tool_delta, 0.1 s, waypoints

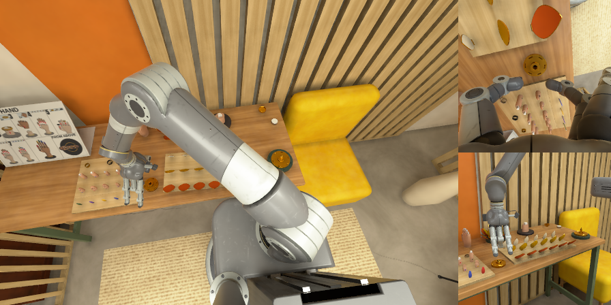R -382 886 342, 0 100 0, -17 0 -98, 40, tips 0 -33 158, 30 125 157, 0 31 160, -30 124 157. Base. Head -6 62. Camera 988, 0 88 47, 100 0 0

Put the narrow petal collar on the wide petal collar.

R496505511500499499501t500500500i500500500m500500500r500500501
